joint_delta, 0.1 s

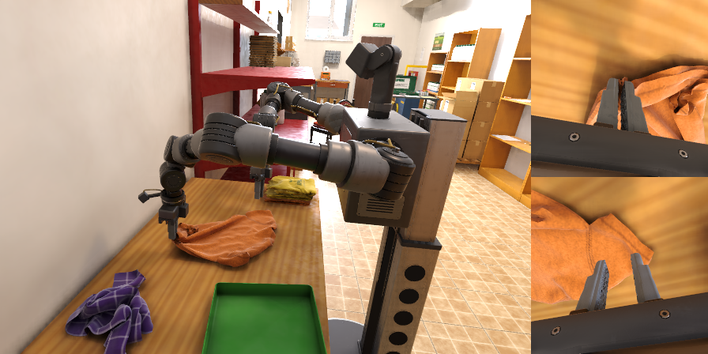R joints 106 35 -116 128 -58 1 14, 421 -182 885, 0 18 -98, -23 -96 -18, 28. L joints 102 10 -124 70 -57 20 -24, 649 143 871, 9 -7 -99, 4 -100 8, 6. Torso joints 685. Base. Camera 271 978 1414, 10 -93 -36, -99 -12 4

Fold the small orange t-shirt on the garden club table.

R511471502441509539578513 L499516506510509499497502 B500500500
